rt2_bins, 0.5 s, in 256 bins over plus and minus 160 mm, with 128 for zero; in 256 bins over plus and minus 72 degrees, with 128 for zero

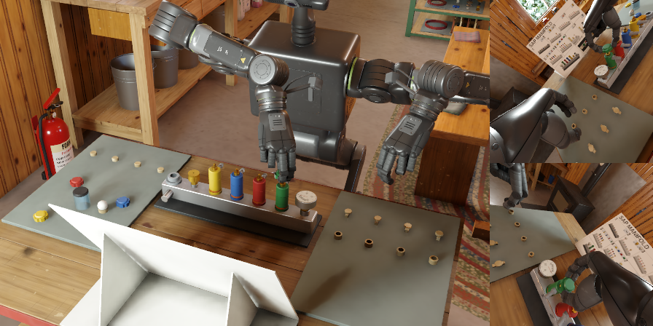R 508 107 150, 0 0 -100, 86 52 0, 25, tips 16 25 124, 24 65 125, 7 65 125, -10 43 56, -22 41 51. L 440 336 163, 0 0 -100, -93 38 0, 29, tips 15 -25 124, 23 -68 125, 6 -69 125, -10 -40 66, -22 -39 60. Base. Camera 1540 442 896, -77 -32 -56, -38 92 0

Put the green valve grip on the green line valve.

0 128 129 119 128 128 128 229 128 128 128 128 128 128 128 128 128 128 128 128 128 128 128 128 128 128 128 128 128 179 128 128 128 128 128 128 128 128 128 128 128 128 128 128 128 128 128 128
